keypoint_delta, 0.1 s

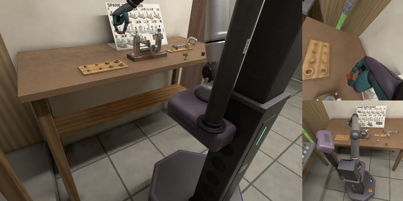R -153 164 937, -1 100 0, -100 -1 3, 5, tips 14 32 124, 16 59 125, 7 45 63, -10 43 56, -22 42 51. Base. Camera 1151, 3 53 85, 100 -5 0

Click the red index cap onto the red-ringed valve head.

R559462505496499497507499501t505533485i506468483m500500500r500500500l501499500
